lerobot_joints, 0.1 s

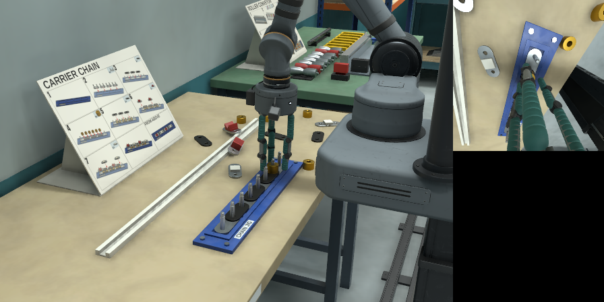R joints 84 -90 30 136 -4 15 33, 340 -128 896, 1 0 -100, -50 -87 0, 46. Torso joints 799. Base. Camera -92 1107 1471, 38 -84 -39, -91 -41 0
{"j1.pos": 84.3, "j2.pos": -90.5, "j3.pos": 29.6, "j4.pos": 136.5, "j5.pos": -4.3, "j6.pos": 15.5, "j7.pos": 32.6, "grip.pos": 36, "t1.pos": 799.2, "forward.pos": 0.0, "left.pos": 0.0, "turn_left.pos": 0.0}

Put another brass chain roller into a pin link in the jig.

{"j1.pos": 85.8, "j2.pos": -89.0, "j3.pos": 23.3, "j4.pos": 137.2, "j5.pos": -5.7, "j6.pos": 21.9, "j7.pos": 27.6, "grip.pos": 36, "t1.pos": 799.3, "forward.pos": 0.0, "left.pos": 0.0, "turn_left.pos": 0.0}
